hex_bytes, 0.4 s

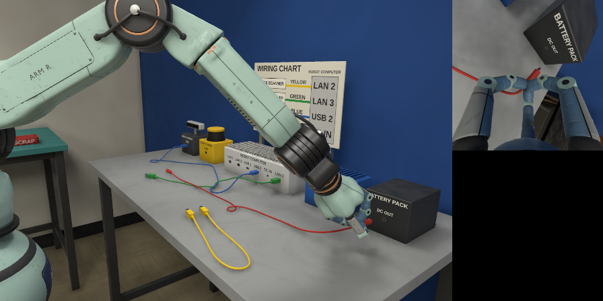R 285 325 654, 61 73 32, 72 -33 -62, 1, tips 0 -9 133, 5 3 131, -8 6 133. Base. Camera 381, 0 24 97, 100 0 0

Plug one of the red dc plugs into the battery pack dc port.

7F283182D7E780380EFFF8007F281081680780D7E2809815800800800
